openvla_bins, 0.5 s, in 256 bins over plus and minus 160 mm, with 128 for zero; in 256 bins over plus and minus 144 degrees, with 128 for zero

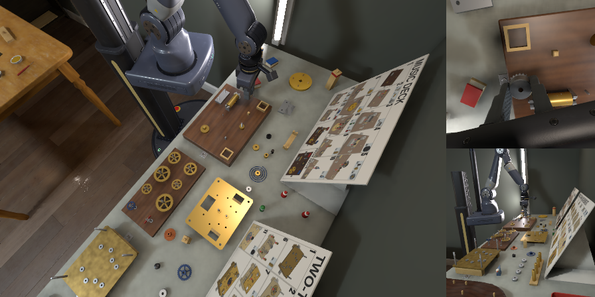R 95 -203 803, 8 43 90, -43 83 -35, 29. Base. Camera 720, -8 -42 -90

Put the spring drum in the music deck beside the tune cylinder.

129 131 136 128 128 128 44 128 128 128
